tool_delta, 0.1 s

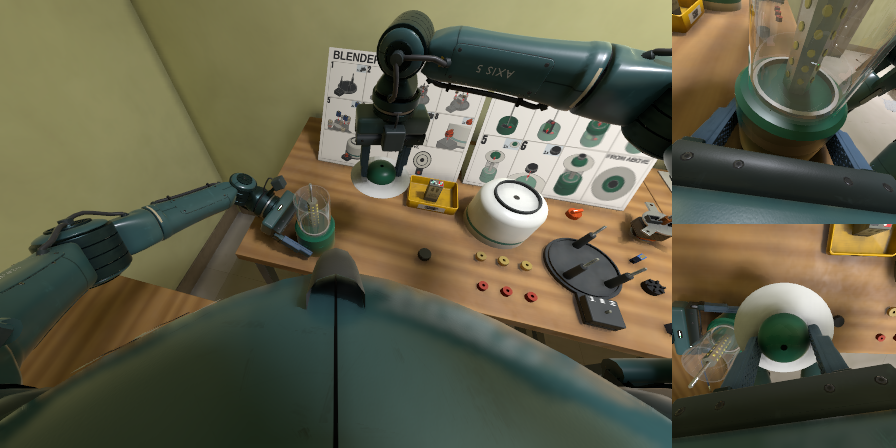R 88 344 372, 0 100 0, 100 0 1, 56. L -48 524 332, 84 38 -38, -41 0 -91, 91. Base. Head 0 55. Camera 551, 0 82 57, 100 0 0

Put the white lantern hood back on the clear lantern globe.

R498489466500500500495 L500500500500500500490
